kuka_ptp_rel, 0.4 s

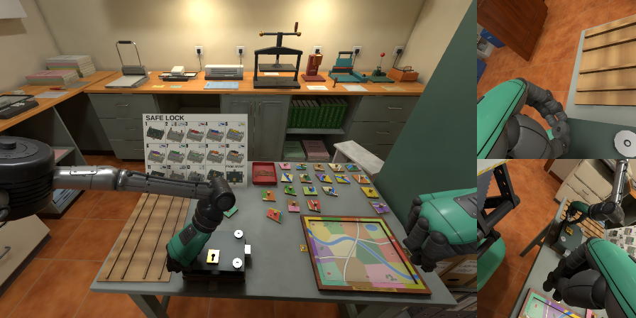R joints 7 55 17 129 105 -105 -48, 296 -260 1082, 0 0 -100, -2 100 0, 0, tips 16 60 118, 23 46 124, 5 41 120, -10 42 59, -22 41 53. L joints 87 32 -112 100 93 -101 -160, 355 171 878, 0 0 -100, 66 -75 1, 16, tips 15 -31 124, 24 -61 125, 6 -63 125, -10 -43 56, -22 -42 51. Torso joints 326. Base. Head 6 34. Camera 111 10 1397, 80 9 -60, 11 -99 -1

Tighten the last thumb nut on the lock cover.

R: PTP_REL {A1 0.05, A2 0.02, A3 -0.02, A4 -0.04, A5 0.02, A6 -0.01, A7 0.00}
L: PTP_REL {A1 0.27, A2 -0.21, A3 -0.40, A4 1.16, A5 -1.82, A6 -0.28, A7 -2.43}
L: GRIP(19.1)
L: SET_thumb({thumb_x 2.0, thumb_y 10.3, thumb_z 2.7})
L: SET_index({index_x 1.2, index_y -4.1, index_z 0.9})
L: SET_middle({middle_x 0.3, middle_y -7.8, middle_z 2.1})
